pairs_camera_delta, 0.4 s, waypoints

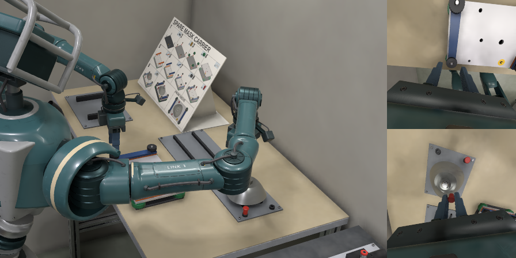R 133 99 1599, -6 86 51, -58 38 -72, 16. L -240 45 1698, -7 86 51, 30 50 -81, 43. Base. Camera 1002, 6 -86 -50

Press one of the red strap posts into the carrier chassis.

R: position x=-132 y=-35 z=+56 rotation rx=+1.0 ry=-13.3 rz=-7.3 grip=-15 | L: position x=+0 y=+0 z=+0 | base forward=+0 left=+0 turn_left=+0.0
